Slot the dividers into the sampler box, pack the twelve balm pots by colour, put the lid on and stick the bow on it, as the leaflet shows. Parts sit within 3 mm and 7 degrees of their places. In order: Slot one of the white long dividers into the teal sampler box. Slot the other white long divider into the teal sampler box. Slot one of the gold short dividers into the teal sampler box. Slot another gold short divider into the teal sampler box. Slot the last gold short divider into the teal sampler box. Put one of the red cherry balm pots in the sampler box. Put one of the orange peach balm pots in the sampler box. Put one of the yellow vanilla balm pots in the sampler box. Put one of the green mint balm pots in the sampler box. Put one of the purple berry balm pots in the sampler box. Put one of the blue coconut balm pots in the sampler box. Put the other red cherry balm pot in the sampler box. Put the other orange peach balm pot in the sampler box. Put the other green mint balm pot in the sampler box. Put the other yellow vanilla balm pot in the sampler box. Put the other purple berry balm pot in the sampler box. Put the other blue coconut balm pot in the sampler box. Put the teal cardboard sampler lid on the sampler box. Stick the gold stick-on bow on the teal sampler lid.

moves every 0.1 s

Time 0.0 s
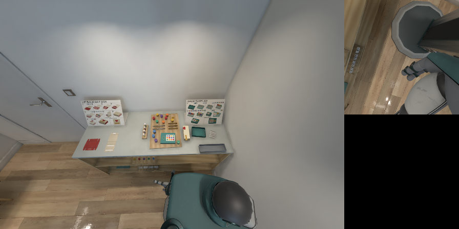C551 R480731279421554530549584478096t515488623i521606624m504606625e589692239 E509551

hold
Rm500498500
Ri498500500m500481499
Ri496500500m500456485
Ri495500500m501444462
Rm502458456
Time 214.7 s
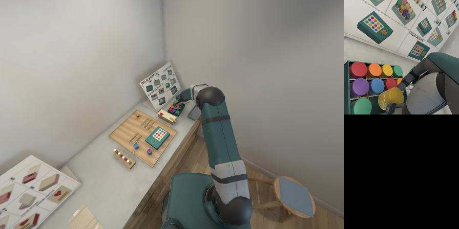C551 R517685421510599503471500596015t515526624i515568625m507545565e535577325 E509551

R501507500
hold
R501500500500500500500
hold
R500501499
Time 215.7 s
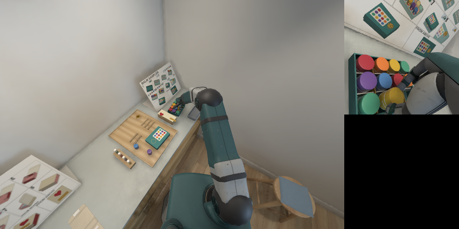C551 R517691421511599503470500595015t515526624i515568625m507545565e535580327 E509551

R500514500
R500514500
R500510500
hold
hold
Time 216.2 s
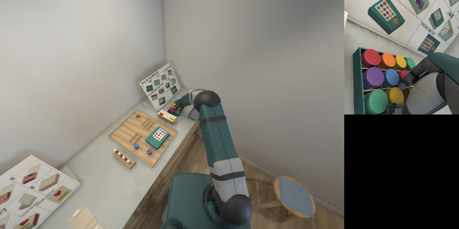C551 R517696421510599504470500595015t515526624i515568625m507545565e535584329 E509551

hold
R501499501
R502500501t501506499i500495499
Rt500502500i500498500
Rt500499500i500501500
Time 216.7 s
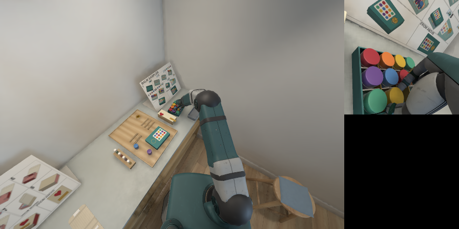C551 R518696421511599504470500595016t515526625i515569626m507545565e535584329 E509551

Rt500497500i501503500
Rt500496500i501503500
Ri500502500
R501500500
Rt500497500
R501498500t499496500
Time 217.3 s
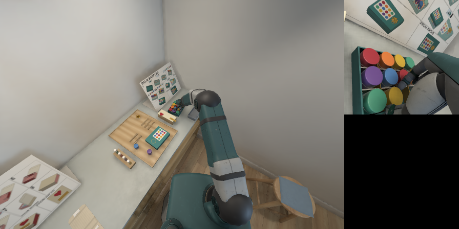C551 R518696421511599504470500595020t515523624i515572625m507545565e535584329 E509551

R500486500
R497472498t500496500i500502500m500499502
R493463490500499500500t500498500m500499505
R488464479500498500500i500502500m500500506
R480477465500496500500m500500506
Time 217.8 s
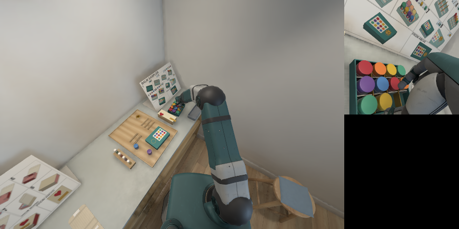C551 R516685419510599504469499595025t515519624i515574626m507544568e535573323 E509551

R474491454499494500500m499500505
R471499450499493500500
R470500449499492500500
R469500449499492500500
R469501448499491500500
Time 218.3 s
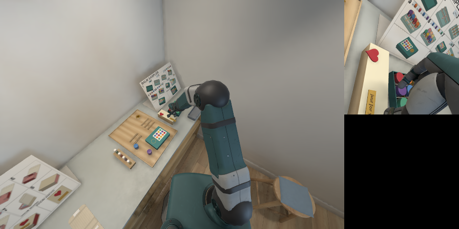C551 R502681393510599505457500590026t515519624i515575626m506544574e529561312 E509551

R469501448499491500500
R469500448499491500500
R468499448500490500500
R468500447500489500500
R468501447499489500500
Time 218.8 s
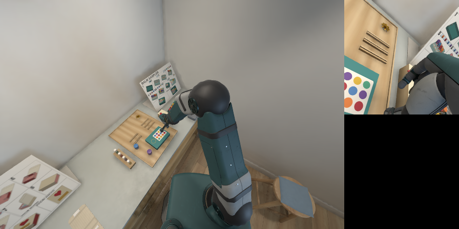C551 R486681367509599507442499581026t515519624i515575626m506544574e523553301 E509551

R468501448499489500500
R468500448499488500500
R468500447499487500500
R467500446499487500500
R467502447499487501500
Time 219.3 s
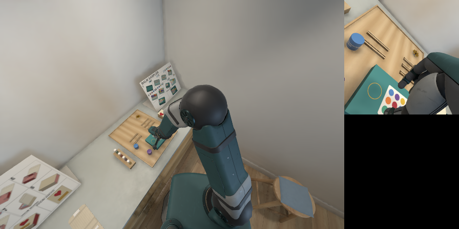C551 R471681341508599508426500567026t515519624i515575626m506544574e516549290 E509551

R469505450500487501500
R473509456500488500500
R482516472499492500500
R491520488
R497515497
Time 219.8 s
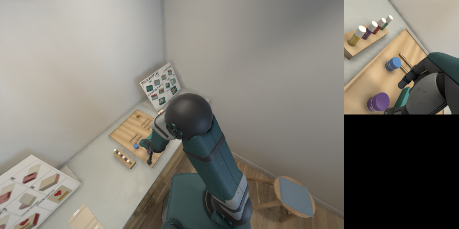C551 R461686325506599509416500554026t515519624i515575626m506544574e508552287 E509551

hold
R499500499
hold
hold
hold
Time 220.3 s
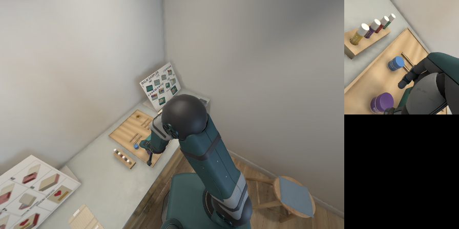C551 R460688324506599509416500554026t515519624i515575626m506544574e507553287 E509551

R500507500
R501513500
R501516500
R500512500t500505500i500495500
R500508500
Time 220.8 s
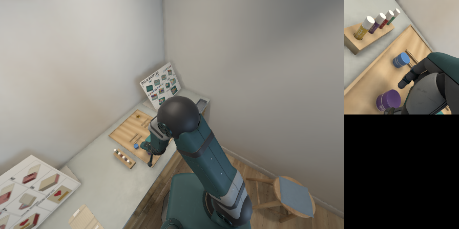C551 R461694324506599509416500554024t515519624i515574626m506544574e503556290 E509551

R500504500t500505500i500495500
Rt500504500i500494500
Rt500504500i500494500
Rt500501500i500499500
Rt500503499i500496499
R500498500t501506498i501493498m500500497
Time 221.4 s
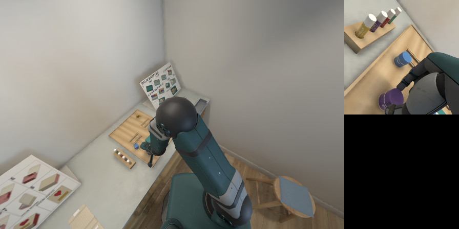C551 R461695324506599509416500554017t515524625i515568626m506544574e503557291 E509551

R500485500
R502470502t501507499i501493498m500500497
R507462510500503500500t500507499m500500497
R513464522500506500500m500500497
R520478536500510500500i500494499m500500497
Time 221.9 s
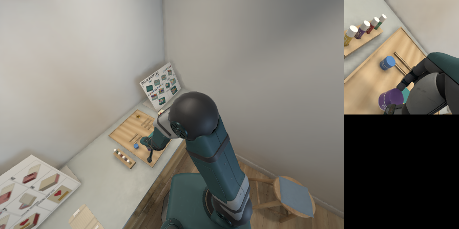C551 R463681328506599509418500558016t515525624i516567625m506544569e512549285 E509551

R525491546500512500500m501500497
R528499551500513500500
R530500551500513500500t501507499m500500497
R530500551500513500500
R531499552500512500500
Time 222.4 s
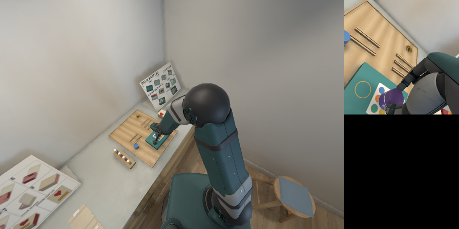C551 R476679352508600506433500574016t515525624i515568625m506544565e519550293 E509551

R531499552501511500500
R531500551501511500500
R531500551501510500500
R531500552501510500500
R531501551500509500500
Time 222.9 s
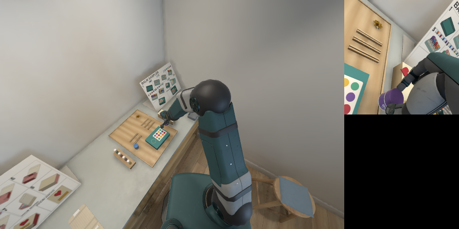C551 R489679374509599505447500585016t515525624i515568626m506544565e525555304 E509551

R531500551500509500500
R531500551501509500500
R531500550501508500500
R531500550501507500500
R530499550501507500500
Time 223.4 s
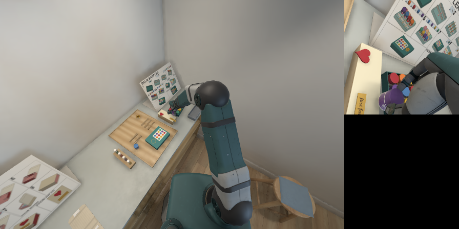C551 R506679402510599504462500592016t515525624i515568626m506544565e531564315 E509551

R530499550500507500500
R529500549500506500500
R528502547501506500500
R525506542501505500500
R516514527501503500500
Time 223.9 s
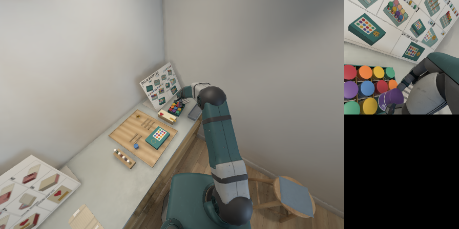C551 R519680424510599502472501596016t515525624i515568626m506544565e537578326 E509551

R507520511
R501516502
hold
hold
hold
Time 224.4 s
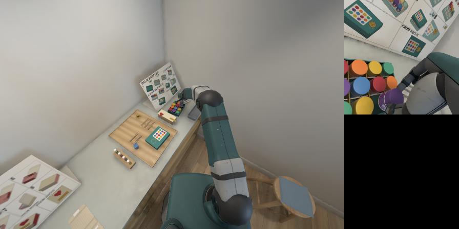C551 R522686429510599503473500596016t515525624i515568626m506544565e537583329 E509551

R499501499t499506499i501493499m500501500
R499503498500499499500
R499508498
R500512499
R500514500
